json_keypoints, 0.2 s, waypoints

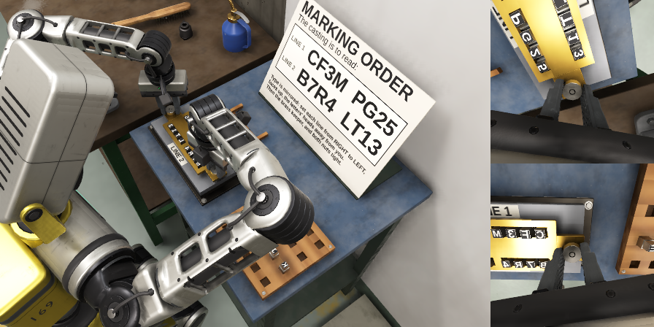R 383 -69 53, 0 0 -100, 1 -100 0, 24. L 435 148 51, 1 0 -100, -68 74 0, 26. Base. Camera 52 -487 912, 38 37 -85, 67 -74 -2
{"right": {"points": [383.1, -69.7, 173.2, 382.3, -47.5, 53.2, 383.0, -91.5, 53.1]}, "left": {"points": [434.6, 148.2, 171.2, 419.8, 165.3, 51.2, 450.7, 131.6, 51.3]}, "base": [0.0, 0.0, 0.000]}

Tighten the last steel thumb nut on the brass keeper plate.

{"right": {"points": [383.7, -69.1, 173.2, 387.3, -59.5, 53.2, 379.5, -78.0, 53.2]}, "left": {"points": [435.1, 148.1, 172.4, 433.0, 157.6, 52.3, 438.6, 138.4, 52.4]}, "base": [-0.2, -0.1, 0.000]}
